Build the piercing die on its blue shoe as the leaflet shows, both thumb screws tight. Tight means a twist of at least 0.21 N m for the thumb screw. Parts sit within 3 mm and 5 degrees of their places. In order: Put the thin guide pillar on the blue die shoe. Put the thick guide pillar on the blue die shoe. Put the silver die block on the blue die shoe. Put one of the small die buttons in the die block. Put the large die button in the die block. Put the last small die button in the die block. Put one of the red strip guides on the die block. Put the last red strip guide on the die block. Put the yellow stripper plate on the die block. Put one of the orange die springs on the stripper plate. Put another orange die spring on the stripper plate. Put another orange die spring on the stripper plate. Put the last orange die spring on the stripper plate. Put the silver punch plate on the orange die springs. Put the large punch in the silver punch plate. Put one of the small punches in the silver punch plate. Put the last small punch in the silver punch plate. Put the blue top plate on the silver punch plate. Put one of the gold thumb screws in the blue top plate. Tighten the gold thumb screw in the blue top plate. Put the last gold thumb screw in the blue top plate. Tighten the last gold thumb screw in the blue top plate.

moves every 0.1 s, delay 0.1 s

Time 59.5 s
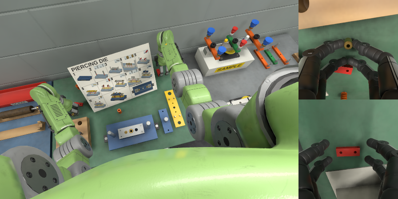C568 R517696389500600500525500403066t518459647i518541647m482540646r482459647e531614315 L383700315500600500400500492012t519513647i518485647m482492644r482507644e431632255 E487567

L500497499t500496499i500506498m500499501r500501501
L501495499
L507489498500499500500m500499500
L515483496500498500500
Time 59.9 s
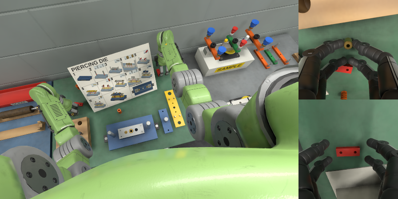C568 R517696389500600500525500403066t518459647i518541647m482540646r482459647e531614315 L384698315500600500400500492012t519513647i518485647m482491645r482508645e432631254 E487567

L525477494500496500500
L533473492500495500500
L542474491500494500500
L549479490499493500500
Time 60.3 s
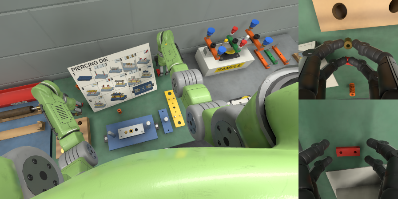C568 R517696389500600500525500403066t518459647i518541647m482540646r482459647e531614315 L397688312499600501401499485012t519513647i518485647m482491645r482508645e439631247 E487567

L553485490499492499500t500495498i500507498m500501500
L554491491500491499500i500508497m500502499r500498499
L554495490500491499500
L554496490499491499500m500501500
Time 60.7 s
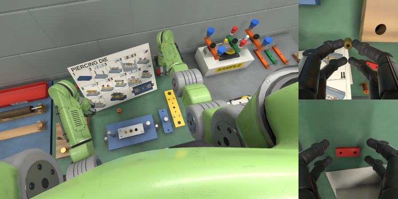C568 R517696389500600500525500403066t518459647i518541647m482540646r482459647e531613315 L419683309498600501404499473011t519513647i518486647m482492644r482507645e446631236 E487567

L555496489499491498500
L555497488500492499500
L555497487500492499500
L554497486500491499500
